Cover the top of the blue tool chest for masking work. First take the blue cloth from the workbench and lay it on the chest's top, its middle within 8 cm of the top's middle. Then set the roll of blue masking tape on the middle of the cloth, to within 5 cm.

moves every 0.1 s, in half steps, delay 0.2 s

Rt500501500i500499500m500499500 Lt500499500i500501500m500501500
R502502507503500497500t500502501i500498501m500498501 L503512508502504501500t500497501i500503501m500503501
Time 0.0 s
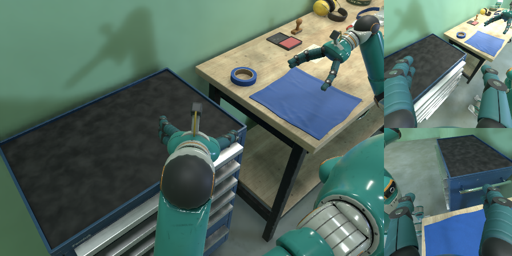C545 R590643456422548459453499588126t500425646i512574647m488574647e675677467 L500612360507548588599508488126t500575645i512426647m488426647e494652277

R504508517508500490500t500508503i500494502m500494502 L509530521506508502500t500492503i500507502m500507502
R505512526512500485500t500503500i500499500m500499500 L514550536511512504500t500497501i500501501m500501501
R508516535516500481500t500512503i500491502m500491502 L520564549513516505500t500488504i500509503m500509503
R509520542520502478500t500499498i500499499m500499499 L525570561512516507500t500500498i500501499m500501499
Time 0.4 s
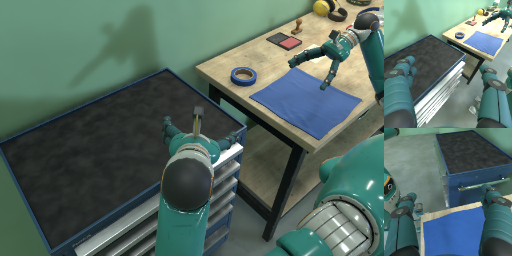C545 R591644458425553461453498588124t500429647i512570648m488570648e675675468 L502616363510545589598509485124t500571647i512430648m488430648e494656278

R510524545520502478500t500501498i500498499m500498499 L531572570512516509500t500500497i500502498m500502498
R512524546520500478500t500501498i500499499m500499499e522448509 L533572575509516510500t500497497i500503498m500503498
R514524546518500477500t500508502i500494501m500494501e534438507 L533568580505514509500t500493501i500505501m500505501
R514524546517502479500t500501499i500498499m500498499e524448505 L536562583501512509500t500499500i500502500m500502500
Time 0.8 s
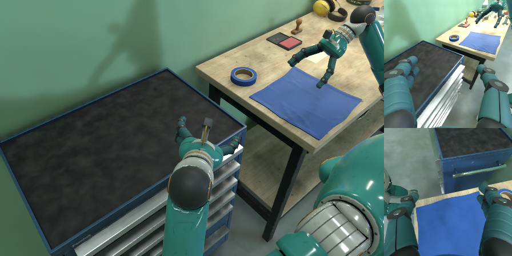C545 R593649468434569469453494588117t500433646i512567648m488567648e677667471 L508631377519538591595516474117t500567646i512433647m488433647e496670282

R514528546516500481500t500503499i500491499m500491499e514462503 L540558584499512508500t500498499i500504499m500504499
R513526548517500483500t500507499i500492499m500492499e510468502 L539552586496510509500t500492499i500508499m500508499
R514526546517500485500i500499500m500499500e510468502 L540550589494508510500t500492500i500506500m500506500
R514526546515500484500t500510501i500494501m500494501e508472501 L542546591492506510500t500492501i500506501m500506501
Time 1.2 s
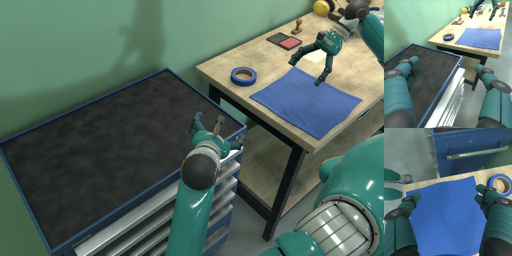C545 R596655478446582479451491587105t500437646i512560647m488560647e681656472 L516645395525539589591522465107t500563646i512439647m488439647e495674288

R515526544513500484500t500498500i500496500m500496500 L543542592490504509500t500502500i500503500m500503500e467480595
R513526544515500484500t500505499i500490499m500490499e502480501 L543538594488502508500t500495499i500510499m500510499e474486615
R515528544514500486500t500507499i500491499m500491499e506474500 L545538595484502509500t500493499i500509499m500509499e483492626
R517524545514500486500t500509499i500490499m500490499e504476500 L546532595484502509500t500491499i500510499m500510499
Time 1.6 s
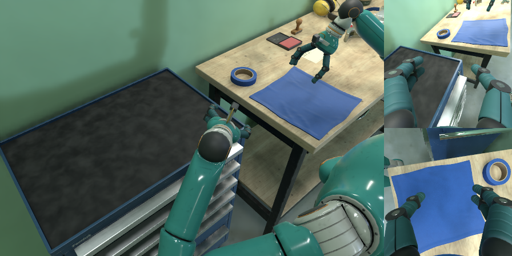C545 R600661488457589487450488586092t500444647i512554647m488554647e683651472 L526655414526546585587526459093t500556646i512446647m488446647e488669304

R517526545512500485500t500507500i500495500m500495500e499486502 L548530596482502508500t500492500i500505500m500505500
R517528545512500485500t500506500i500495500m500495500e492494503 L548530596479502509500t500493500i500505500m500505500
R517526545513500484500t500506500i500495500m500495500 L548530596477502508500t500494500i500505500m500505500
R519522546515500484500t500502500i500493500m500493500 L551526595477500508500t500499500i500506500m500506500
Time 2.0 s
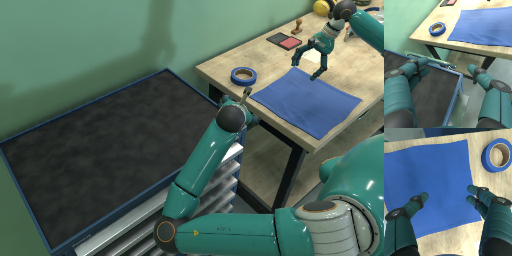C545 R604667498467594496448485584074t500453646i512544646m488544646e683646472 L536663435525558578585526454074t500546645i512456646m488456646e486668332

R519528546513500484500t500515498i500483498m500483498 L552530593476500508500t500486498i500516498m500516498
R520526547514498482500t500505500i500497500m500497500 L553526594474502507500t500495500i500504500m500504500
R520526547516498481500t500501500i500503500m500503500 L556526593474504507500t500484498i500509499m500509499
R522524549517498479500t500495501 L557528591474504507500t500505501i500493501m500493501e578466608
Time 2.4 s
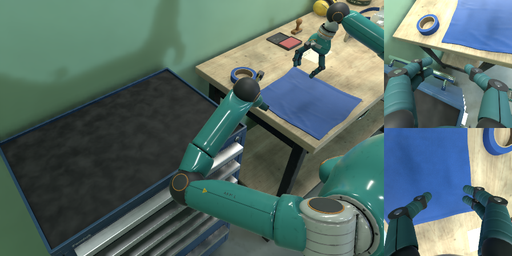C545 R608672508479598505446484582053t500463645i512533646m488533646e681646473 L547669455522572566582522448054t500538645i512466646m488466646e494663359

R523524550518500475500t500496500 L559530590472504506500e591464602
R523524550519500473500 L559532585473506504500e597460592
R522520547519498473500 L556528576474506505500e602458579
R519518540516498476500 L547526561479506505500
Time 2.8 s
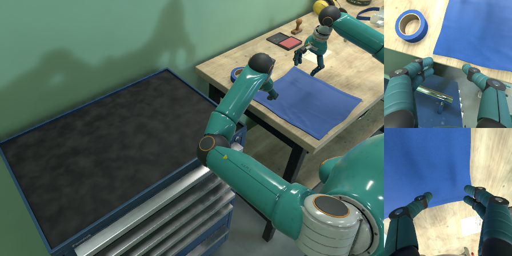C545 R614678519496598517442484580062t500460646i512539646m488539646e677646474 L560676474521585548579515440058t500538646i512463647m488463647e511655383

R516512530514498482500 L536520546484506502500
R510506519509500488500 L521512528491502501500
L509506510497500501500
R500500500501500498500
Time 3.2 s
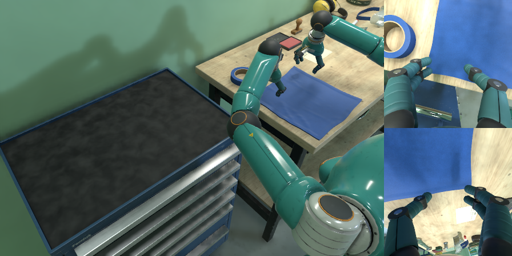C545 R618681527511596527439485578062t500459645i512539646m488539646e673646476 L570681486521592534576507435062t500540646i512461647m488461647e532647397

L498500499
hold
hold
R499504502 L500504500
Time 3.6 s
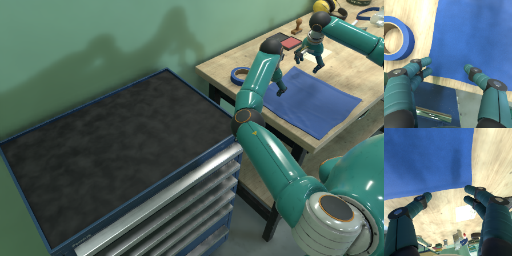C545 R618681528513595528439486578062t500459645i512539646m488539646e673646476 L570681486520592534576508435062t500540646i512461647m488461647e534646398

R495520502497498497500 L499518502497500501500
R490534505494498493500 L499532504495500502500
R489540506492498493500 L498538506495500502500
R491536505493498495500 L498534506497500503500
R494532504495498496500 L499530502497500503500
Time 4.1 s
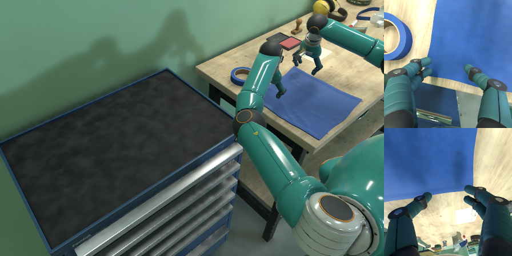C545 R617685528515595526438489577062t500459645i512539646m488539646e670648476 L570685486519593532576507435062t500540646i512461647m488461647e536647398

R497528503 L499526502
R499520504 L499520502
R499512502 L501512503
L501508503
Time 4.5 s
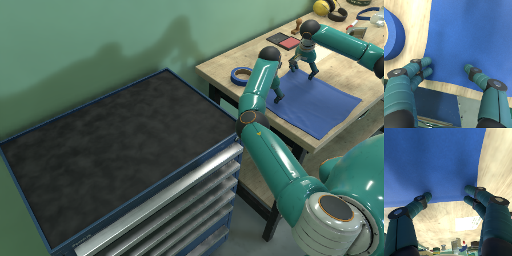C545 R616692529518596522436494577063t500459645i512539646m488539646e667651477 L570692487518594530576507435062t500540646i512461647m488461647e538649399

Ri500501501
hold
Lt500501500
Rt500500501
hold
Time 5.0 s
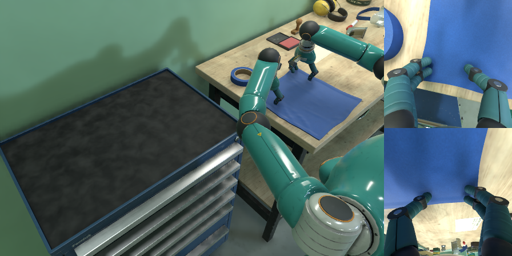C545 R616693529518596522436494577063t500459645i512539647m488539646e667651477 L570693487518594530576506435062t500540645i512461647m488461646e539649399

Lm500499500
hold
Lt500500501i500501500m500501500
Rt500509499i500493499m500493500 Lt500492500i500506500m500506500
Rt500518497i500486498m500486499 L503508503499500502500t500483497i500513498m500513498
Rt500530492i500477495m500478496 L502508505501498503500t500471493i500522496m500522496
R499508502501500503500t500532489i500473493m500475493 L501506503501498503500t500468489i500525494m500527494
Rt500522493i500479495m500481495 Lt500478493
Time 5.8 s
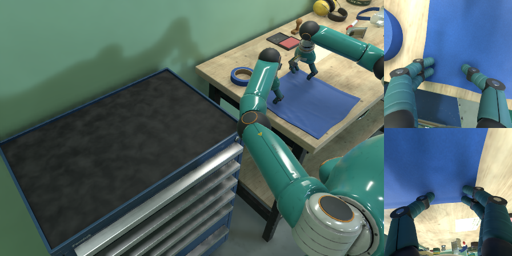C545 R616693529518596522436494577045t500470644i512532646m488531646e667651477 L570693487518594530576507435046t500530644i512469646m488467645e539649399

Rt500509498i500488498m500490498 L500504500501500503500t500491497i500510498m500512498
R503502499t500496504i500500502m500501502 Lt500504503i500499501m500500501
R503504499502500501500t500486506i500508504m500510504 Lt500514507i500490504m500493504
R500504500t500481507i500513505m500515505 L502504501502498501500t500519508i500486505m500488505
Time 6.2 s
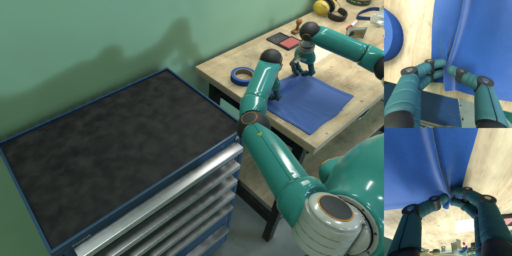C545 R616693529517596523437493577002t500493638i512513642m488511641e667651476 L570693488516594531576509435003t500507637i512489642m488486642e539649399

Rt500485506i500511505m500511504 Lt500515506i500490504m500490504
R499508502501498503500t500489504i500511504m500505502 L501506503t500511504m500490504
Rt500494502i500505502 L500510504499500502500t500504502m500496502
Rt500505499i500495499m500493498 Lt500496499i500505499m500503500
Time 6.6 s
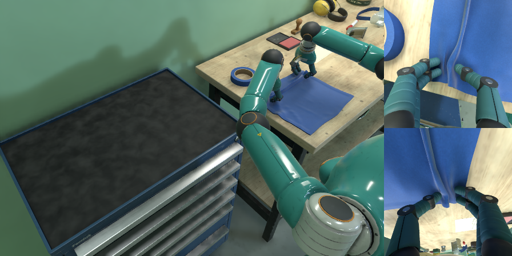C545 R616693529516596524437491577027t500478644i512521646m488524646e668651476 L570693488515593533576510436027t500522644i512477646m488479645e538649399

R500512500t500513496i500488497m500487497 L501510503t500489496i500510497m500509497
R500510500t500519493i500483495m500484495 Lt500486495i500512496m500513496
Rt500520491i500482494m500484494 Lt500485494i500512496m500515496
Rt500514494i500485496m500488496 Lt500484493i500513495m500516495
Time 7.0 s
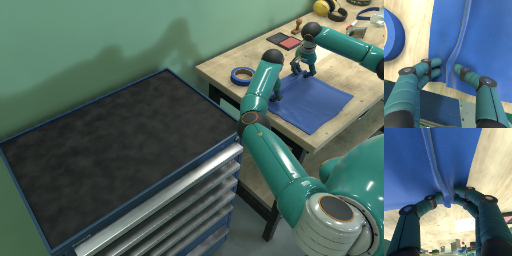C545 R616693529515596525436490576014t500485642i512517645m488516645e669651476 L570693488514593533576511436018t500516643i512482645m488480645e539649399

R502506501t500509497i500489497m500492498 Lt500485493i500513495m500516495
R502508501 L504506501i500511496
Rt500508498i500490498 Lt500489495i500509497m500513496
Rt500505499i500492499m500496499 L504508501t500490496i500507498m500511497
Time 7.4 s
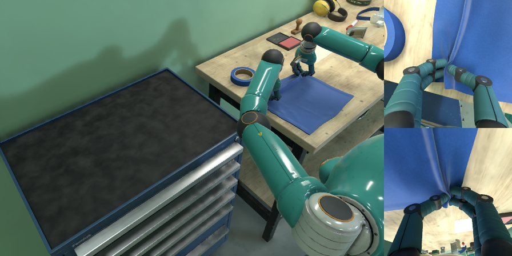C545 R616693529514596525436490576000t500493640i512511643m488509643e669651476 L570693488514593533576511436000t500507640i512491642m488488643e539649399

Rt500507497i500490497m500494498 Lt500487495i500510497m500514496
Rt500510496i500488496m500491497 Lt500484492i500513495m500516494
Rt500514493i500485494m500488495 Lt500482490i500514494m500518493
Rt500519490i500481492m500484493 Lt500480489i500516493m500520492
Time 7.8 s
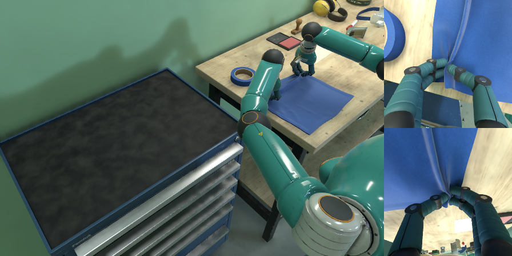C545 R616693529514596525436490576000t500493641i512511644m488509644e669651476 L570693488514593533576511436000t500507641i512491643m488489644e539649399

Rt500520488i500480491m500483492
Ri500479491 Lt500480488i500516492
Rt500520488 L504508501i500517492m500520491
Lm500521491
Rm500483492
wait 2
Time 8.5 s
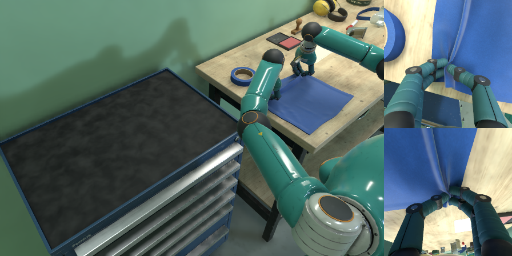C545 R615693529514596525436490576000t500494642i512510645m488508644e669651476 L570693488513593533576512436000t500506642i512492644m488489645e539649399

R502490501498500506500 L500488500501500496500t500479488
R500468500497500514500 L498466499
R498440499498498523500t500521487i500479490m500483491 L494438500506498496500t500481489i500515493m500519491
R497420497499498530500 L493420497507498494500t500486493i500511495m500515494
R497410497498498533500 L491410496507498494500t500492496i500507497m500510496
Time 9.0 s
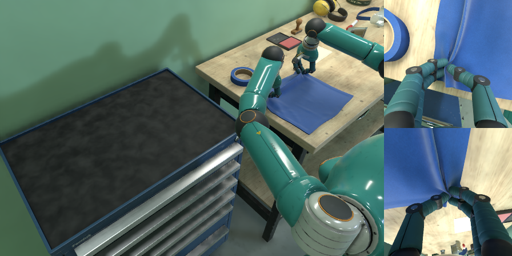C545 R615689529507597524437486576000t500494642i512509645m488507644e671650476 L570688488515593534576511436000t500506642i512492644m488490645e538648399

R494406498497498535500 L491406496507498494500t500493497i500505498m500509497
R491402496497498535500 L488400493509498495500t500493497
R487398490497498535500 L479398488510498497500i500506498
R479398483498498533500 L471400480510496497500t500492497
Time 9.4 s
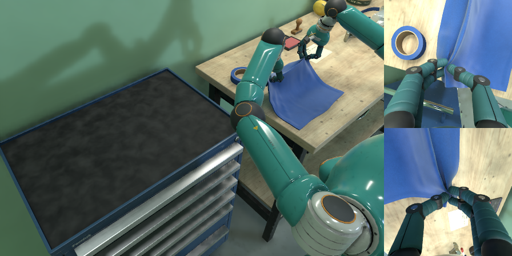C545 R614668528483596523441471575000t500494642i512509645m488507644e677644475 L568668487518590540578511438000t500507642i512492644m488489646e534639398

R468404477497500529500m500482491 L465404475509496499500e471462482
R460410469499500525500 L459408469507496503500m500510496e468464479
R454414463498500521500e478474506 L453414462509496506500i500507497e463464475
R448422456499500514500 L445420455508494507500
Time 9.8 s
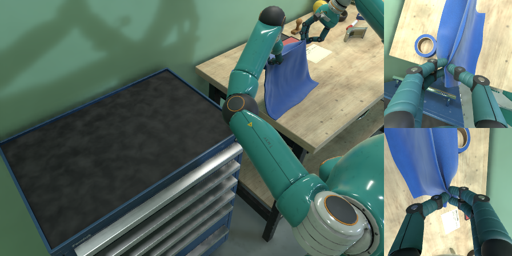C545 R608646524460589521449459576000t500494641i512509645m488507644e678639474 L562646483518587546579515441000t500507643i512491645m488489646e527630394

R442422451499500513500 L440422451509494510500t500492496
R438438445499500508500e464466505 L436438445506492511500m500511496
R435444440497500507500e464462503 L433444440506492511500
R436452434498500506500e465464501 L431452434505494510500
